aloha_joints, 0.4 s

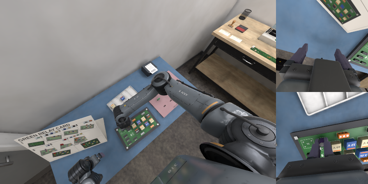R joints 63 13 -109 89 -64 -27 -12, 342 -35 900, 0 -1 -100, -5 -100 1, 16. L joints -27 5 -5 124 14 -98 2, 276 250 960, 0 0 -100, 17 -99 0, 94. Torso joints 627. Base. Camera 209 -38 1739, 34 -27 -90, -61 -79 0
[-0.467, 0.079, -0.082, 2.170, 0.249, -1.702, 0.030, 1.00, 1.091, 0.229, -1.908, 1.556, -1.115, -0.465, -0.215, 0.18, 0.627, 0.000, 0.000, 0.000]

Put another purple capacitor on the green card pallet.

[-0.467, 0.079, -0.082, 2.170, 0.249, -1.702, 0.030, 1.00, 1.091, 0.229, -1.908, 1.556, -1.116, -0.464, -0.215, 0.33, 0.627, 0.000, 0.000, 0.000]
